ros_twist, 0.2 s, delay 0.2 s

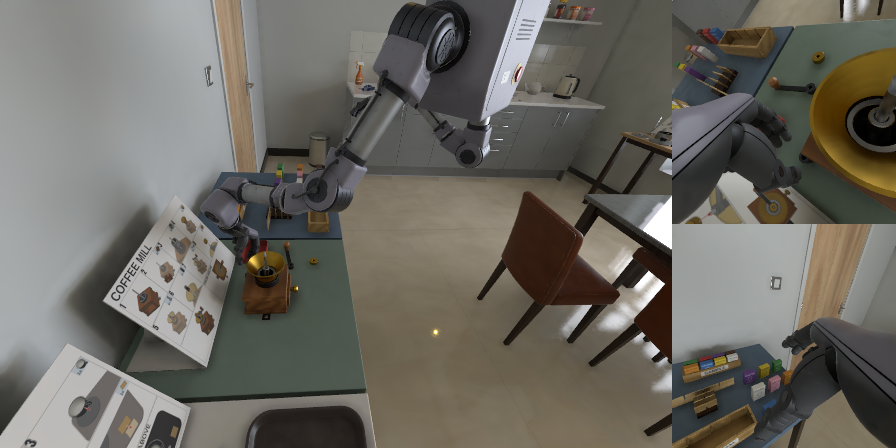R 442 -205 409, 30 49 -82, 95 -13 27, 96, tips 15 -12 123, 26 105 124, 5 106 125, -16 106 122, -40 102 103. L 389 443 100, -6 24 -97, -24 94 25, 36, tips 15 -21 125, 23 -72 126, 5 -72 125, -11 -40 66, -27 -38 59. Base. Camera -267 833 759, 50 -65 -57, -76 -65 6

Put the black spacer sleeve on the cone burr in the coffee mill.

right_twist: {linear: {x: 0.000, y: 0.000, z: 0.000}, angular: {x: 0.00, y: 0.00, z: 0.00}}
right_gripper: {position: 0.096}
right_thumb: {thumb_x: 0.000, thumb_y: 0.000, thumb_z: 0.000}
right_index: {index_x: 0.000, index_y: 0.000, index_z: 0.000}
right_middle: {middle_x: 0.000, middle_y: 0.000, middle_z: 0.000}
right_ring: {ring_x: 0.000, ring_y: 0.000, ring_z: 0.000}
right_little: {little_x: 0.000, little_y: 0.000, little_z: 0.000}
left_twist: {linear: {x: -0.001, y: 0.001, z: -0.003}, angular: {x: 0.00, y: 0.00, z: 0.00}}
left_gripper: {position: 0.036}
left_thumb: {thumb_x: 0.000, thumb_y: 0.000, thumb_z: 0.000}
left_index: {index_x: 0.000, index_y: 0.000, index_z: 0.000}
left_middle: {middle_x: 0.000, middle_y: 0.000, middle_z: 0.000}
left_ring: {ring_x: 0.000, ring_y: 0.000, ring_z: 0.000}
left_little: {little_x: 0.000, little_y: 0.000, little_z: 0.000}
cmd_vel: {linear: {x: 0.000, y: 0.000}, angular: {z: 0.00}}
